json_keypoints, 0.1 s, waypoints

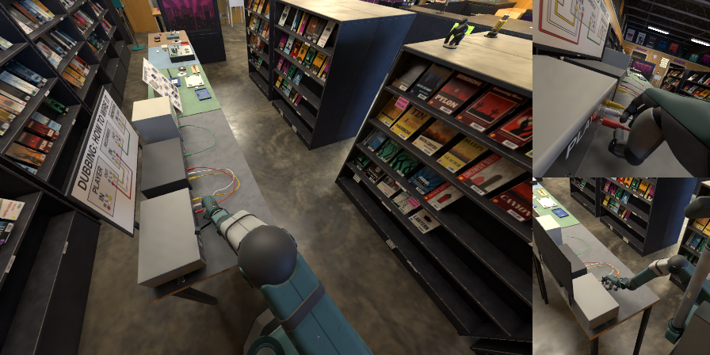R -48 714 31, -35 42 -84, 31 90 32, 5, tips 17 32 106, 18 62 108, 7 43 72. Base. Head 57 51. Camera -19 237 750, 34 52 -78, 84 -54 0
{"arm": {"points": [-6.1, 663.8, 131.6, -51.9, 702.3, 26.8, -44.2, 725.2, 34.9], "thumb": [17.4, 32.1, 106.4], "index": [18.1, 61.6, 108.0], "middle": [6.6, 43.4, 72.0]}, "base": [0.0, 0.0, 0.000], "head": [0.998, 0.899]}

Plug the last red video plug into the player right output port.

{"arm": {"points": [-1.1, 662.9, 131.4, -47.0, 701.2, 26.6, -38.8, 724.5, 34.7], "thumb": [17.4, 32.2, 106.3], "index": [18.1, 61.4, 107.8], "middle": [6.6, 43.5, 72.2]}, "head": [0.990, 0.899]}
